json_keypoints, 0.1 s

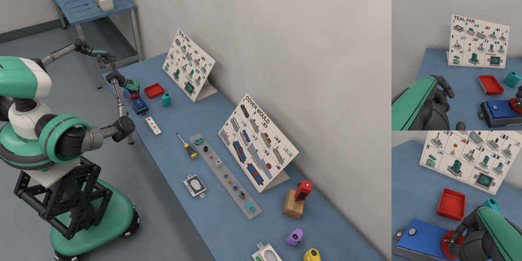R 607 12 86, 8 21 -97, 83 -56 -6, 0, tips 16 36 125, 16 58 125, 7 44 70, -10 41 62, -22 39 56. L 666 250 142, -20 -70 -68, -96 27 0, 30, tips 16 -16 107, 16 -78 108, 6 -43 74, -10 -40 66, -22 -39 59. Base. Camera -232 -983 1237, 54 34 -77, 55 -84 1
{"right": {"points": [598.4, -13.3, 203.0, 599.2, 17.7, 86.6, 615.7, 6.5, 85.5], "thumb": [15.5, 36.2, 124.7], "index": [15.8, 58.1, 125.4], "middle": [6.6, 44.0, 70.2], "ring": [-9.6, 41.1, 62.2], "little": [-21.5, 39.4, 56.0]}, "left": {"points": [690.1, 335.0, 223.5, 642.0, 257.2, 141.9, 689.8, 243.6, 141.9], "thumb": [16.1, -15.9, 107.2], "index": [16.3, -77.8, 107.8], "middle": [6.2, -43.4, 74.0], "ring": [-10.1, -39.9, 65.9], "little": [-21.6, -38.9, 59.3]}, "base": [0.0, 0.0, 0.000]}

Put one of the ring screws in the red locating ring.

{"right": {"points": [605.7, -5.6, 205.4, 600.9, 18.2, 87.4, 618.0, 7.9, 86.4], "thumb": [15.1, 39.2, 123.1], "index": [16.8, 55.0, 124.6], "middle": [6.6, 44.0, 70.3], "ring": [-9.7, 41.1, 62.3], "little": [-21.2, 39.9, 55.7]}, "left": {"points": [690.2, 335.0, 223.4, 642.0, 257.3, 141.8, 689.9, 243.6, 141.7], "thumb": [16.1, -15.7, 107.2], "index": [16.4, -77.8, 107.8], "middle": [6.2, -43.4, 74.1], "ring": [-10.2, -40.0, 65.4], "little": [-21.4, -38.9, 59.4]}}
